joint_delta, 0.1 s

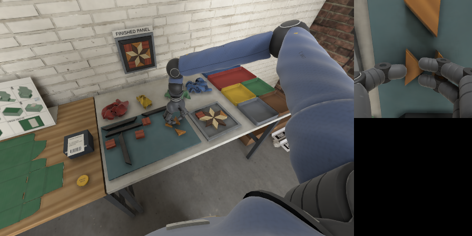R joints 93 40 -112 106 -70 -4 59, 720 -216 826, 0 0 -100, -10 100 0, 18, tips 0 -22 158, 15 18 160, -15 20 160. Torso joints 724. Camera 132 -31 1538, 63 -21 -75, -31 -95 0

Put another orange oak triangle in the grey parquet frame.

R515503500508493511505485t500509496i500494497m500492497 T494
